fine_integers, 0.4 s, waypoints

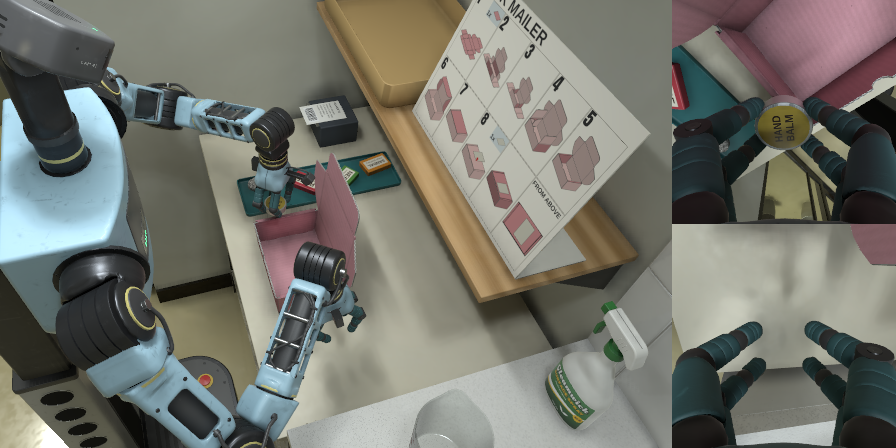R 420 -158 937, 18 1 -98, 98 7 18, 34, tips 18 -25 131, 19 25 131, -19 25 131, -19 -25 131. L 388 176 931, 0 1 -100, -64 -77 0, 30, tips 19 23 130, 19 -24 130, -19 -23 131, -19 23 130. Base. Camera 201 -649 1906, 24 58 -78, 95 -32 6
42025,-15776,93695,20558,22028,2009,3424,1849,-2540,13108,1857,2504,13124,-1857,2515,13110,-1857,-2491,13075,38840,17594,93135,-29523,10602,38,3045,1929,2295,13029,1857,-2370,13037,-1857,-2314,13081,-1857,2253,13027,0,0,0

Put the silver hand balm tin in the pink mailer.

42013,-15825,93699,20577,21929,2034,3506,1849,-2524,13142,1857,2562,13100,-1857,2597,13081,-1857,-2526,13082,38201,8571,90037,-31413,1513,27,1557,1829,966,12607,1857,-305,12248,-1857,-201,12333,-1857,421,12388,49,6,-1
